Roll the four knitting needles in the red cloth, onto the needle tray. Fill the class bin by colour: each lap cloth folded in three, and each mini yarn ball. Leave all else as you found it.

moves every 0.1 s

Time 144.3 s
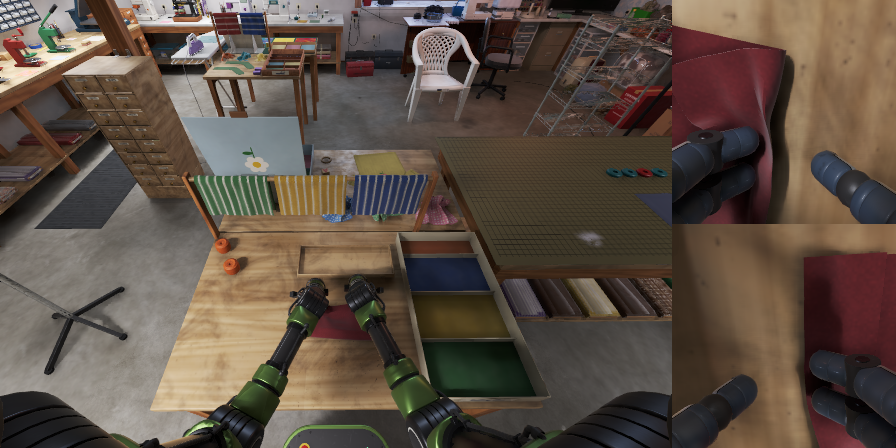C548 R516731364500599515500515401030t500476645i512523647m488523646e547660259 L481732360501599516500484599030t500524645i512477646m488477646e449660256 E500548

R499499516 L500499516
R499499516 L499500516
R500499516 L499499516i500500501m500500501
R500496515 L499497515500500500500
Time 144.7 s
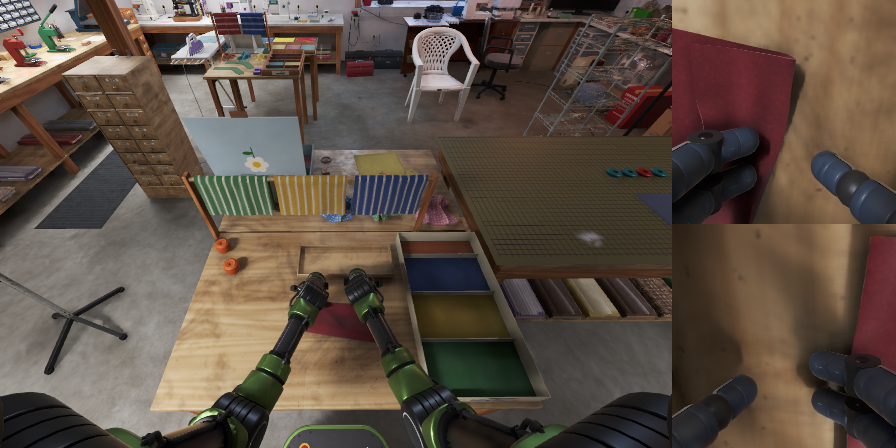C548 R516732369500599515500515401030t500476645i512523647m488523646e545658265 L481732366501599516500484599030t500524645i512477646m488477646e451659261 E500548

R500492514499500500500 L500493514499500500500
R500488512498500500500 L501489512498500500500
R500484510497500500500 L501484510497500500500
R500484506497500500500 L500484507497500500500i500500499m500500499
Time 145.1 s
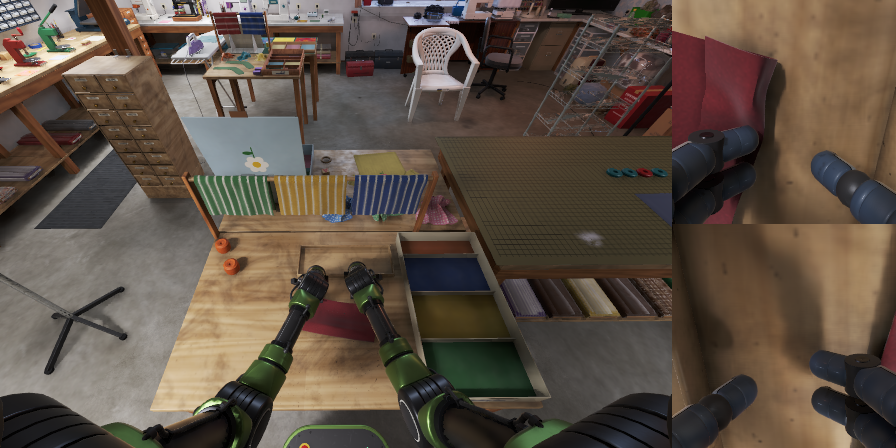C548 R516729374500599513500513401030t500476645i512523647m488523646e544657269 L481729370501599514500486599030t500524645i512477647m488477647e452658265 E500548

R500486505497500500500 L500486505497500500500
R500491502 L500491502
L500495500
hold
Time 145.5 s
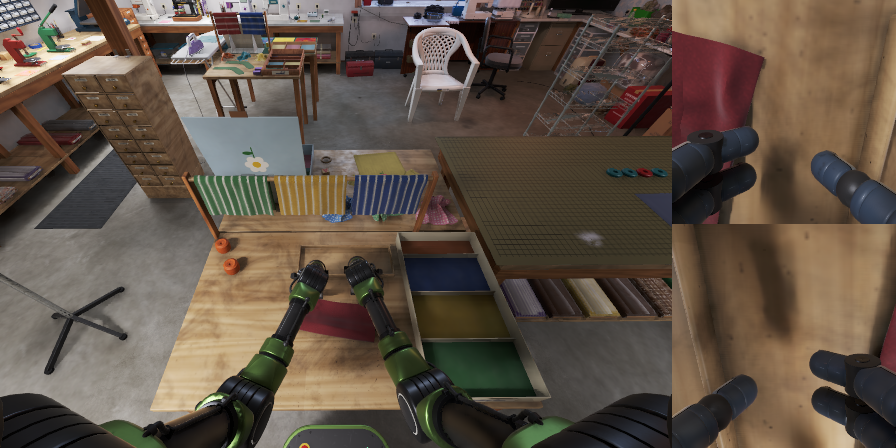C548 R516725375500599510500510401030t500476645i512523647m488523646e544656271 L481726371501599511500489599030t500524645i512477646m488477646e453657267 E500548

hold
hold
hold
R500500498 L500499498 B501500500
R499500496 L499499496 B503499500
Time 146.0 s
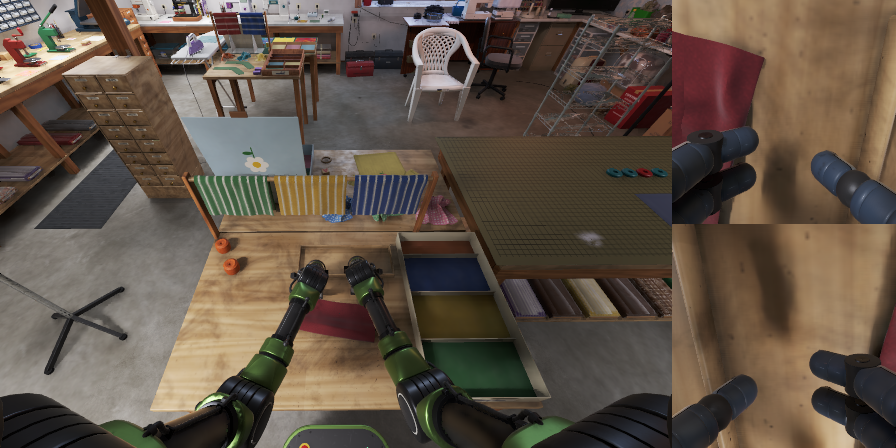C548 R516725375500599510500510401030t500476645i512523647m488523646e544656271 L481725371501599511500489599030t500524645i512477646m488477646e452657267 E500548

R498500493 L499500493 B506499500
R498500490 L498500491 B508499500
R498500488 L498500488 B510498500
R497499486 L497500486 B511497500
